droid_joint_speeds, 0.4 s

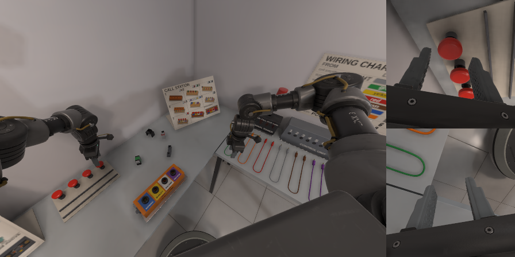R joints 94 49 -116 114 -68 -7 83, 451 -338 872, 1 0 -100, -94 34 0, 40. L joints 90 18 -128 54 -66 13 -135, 637 353 839, -2 21 -98, -99 -11 0, 52. Torso joints 754. Base. Camera 128 -24 1452, 67 -20 -71, -29 -96 0

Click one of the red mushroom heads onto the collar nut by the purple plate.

[-0.02, 0.00, -0.01, -0.01, 0.02, -0.02, -0.01, 0.63, -0.26, -0.04, 0.11, -0.31, 0.04, -0.09, -0.19, 0.52, 0.010, 0.000, 0.000, 0.000]
